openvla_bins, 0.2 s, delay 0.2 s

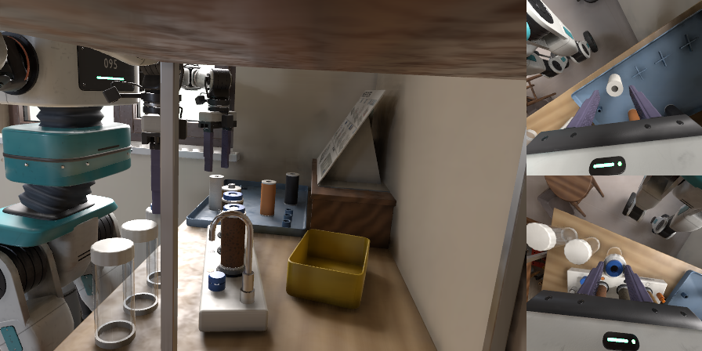R -191 51 739, -5 98 21, -10 -22 97, 50. L -143 -30 1211, -5 98 21, 52 -15 84, 70. Base. Camera 381, 5 -98 -21

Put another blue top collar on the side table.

128 123 126 128 128 128 104 128 128 128 128 128 128 139 128 128 128
